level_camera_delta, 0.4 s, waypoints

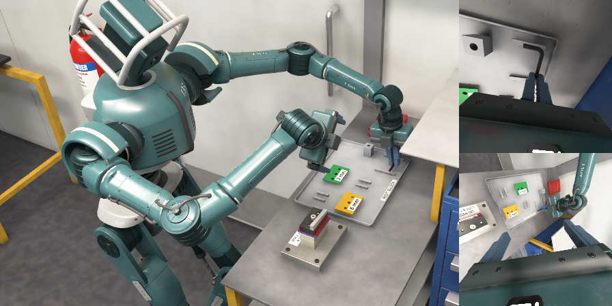R 143 838 1098, 40 71 58, 40 -71 59, 110. L 346 1077 1307, 11 99 -8, 82 -13 -55, 6. Base. Camera 1117, -7 60 80, 99 12 0

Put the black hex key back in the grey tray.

R500500501500500500500 L501519500500500500494 B499501500
